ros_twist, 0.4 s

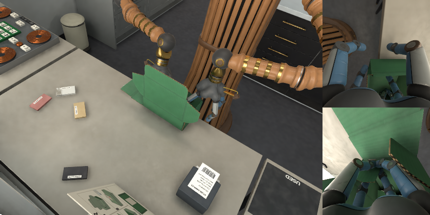R 594 -97 21, 41 11 -90, -41 91 -7, 2, tips 0 -11 176, 9 -1 177, -3 11 179, -12 1 178. L 517 146 46, 14 5 -99, 65 75 13, 88, tips 0 55 179, 53 0 178, 0 -53 178, -90 -25 175. Base. Camera 1225 288 871, -56 -29 -78, -57 82 10

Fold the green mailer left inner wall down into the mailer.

right_twist: {linear: {x: 0.000, y: -0.001, z: 0.000}, angular: {x: 0.00, y: 0.00, z: 0.00}}
right_gripper: {position: 0.000}
right_thumb: {thumb_x: 0.000, thumb_y: 0.000, thumb_z: 0.000}
right_index: {index_x: 0.000, index_y: 0.000, index_z: 0.000}
right_middle: {middle_x: 0.000, middle_y: 0.000, middle_z: 0.000}
right_ring: {ring_x: 0.000, ring_y: 0.000, ring_z: 0.000}
left_twist: {linear: {x: 0.000, y: 0.000, z: 0.000}, angular: {x: 0.00, y: 0.00, z: 0.00}}
left_gripper: {position: 0.096}
left_thumb: {thumb_x: 0.000, thumb_y: 0.000, thumb_z: 0.000}
left_index: {index_x: 0.000, index_y: 0.000, index_z: 0.000}
left_middle: {middle_x: 0.000, middle_y: 0.000, middle_z: 0.000}
left_ring: {ring_x: 0.063, ring_y: 0.029, ring_z: -0.019}
cmd_vel: {linear: {x: 0.000, y: 0.000}, angular: {z: 0.000}}
